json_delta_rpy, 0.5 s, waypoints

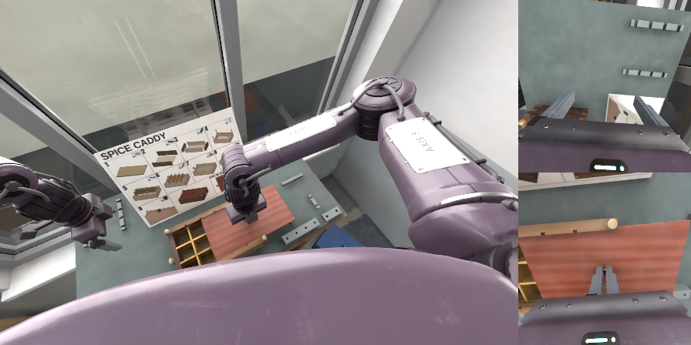R 330 -4 96, 0 0 -100, 34 -94 0, 5. L 341 387 150, 0 0 -100, 94 33 0, 110. Base. Camera 123 -8 712, 52 -8 -85, -15 -99 0

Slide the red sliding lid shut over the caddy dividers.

{"right": {"position": {"x": -30.2, "y": 84.9, "z": 1.2}, "rotation": {"roll": 0.2, "pitch": 0.0, "yaw": 0.1}, "grip": 0.00}, "left": {"position": {"x": -0.2, "y": 0.0, "z": -0.3}}, "base": {"forward": 0.0, "left": 0.1, "turn_left": 0.0}}
